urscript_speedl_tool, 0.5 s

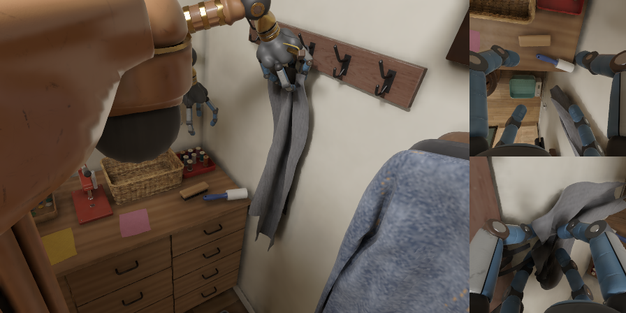R 211 305 941, 54 77 34, -84 46 31, 43, tips 0 -34 180, 33 1 179, 2 29 179, -35 0 181. L -114 589 1137, 13 98 11, 9 -13 99, 119, tips 0 70 179, 69 0 179, 0 -69 179, -70 0 179. Camera 1002, 5 55 83, 100 -9 0

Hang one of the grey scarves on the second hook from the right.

speedl(in_tool([0.006, 0.007, -0.043, -0.29, 0.27, 0.00]), a=5) # right
rq_move(240) # right
set_thumb([0.000, 0.047, -0.030]) # right
set_index([-0.059, -0.001, -0.035]) # right
set_middle([-0.007, -0.052, -0.029]) # right
set_ring([0.069, -0.001, -0.050]) # right
speedl(in_tool([0.000, 0.000, 0.000, 0.00, 0.00, 0.00]), a=5) # left
rq_move(99) # left
set_thumb([0.000, 0.000, 0.000]) # left
set_index([0.000, 0.000, 0.000]) # left
set_middle([0.000, 0.000, 0.000]) # left
set_ring([0.000, 0.000, 0.000]) # left
